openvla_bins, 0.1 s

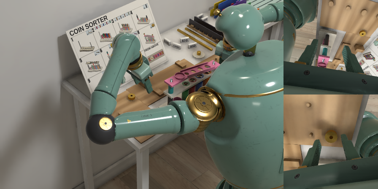R 358 -101 1979, 0 76 65, 84 35 -41, 45. L 5 -33 1639, 26 58 77, -65 -49 58, 55. Base. Camera 1241, 0 -76 -64

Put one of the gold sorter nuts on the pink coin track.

128 130 130 128 128 128 104 128 128 128 128 128 128 127 128 128 128
